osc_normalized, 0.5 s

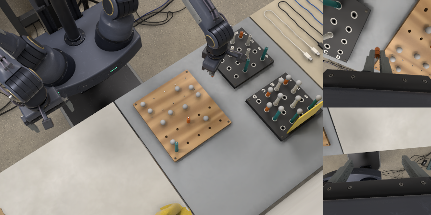R 385 -225 1060, 0 0 -100, 0 -100 0, 110. L 478 334 909, 0 0 -100, 43 -90 0, 11. Base. Camera 939 -141 2063, -36 19 -92, 56 83 -5

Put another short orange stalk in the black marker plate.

[0.001, 0.002, 0.000, 0.000, 0.000, 0.000, -1.00, -0.428, 0.613, -0.127, 0.000, 0.000, 0.000, 1.00, 0.000, 0.000, 0.000]
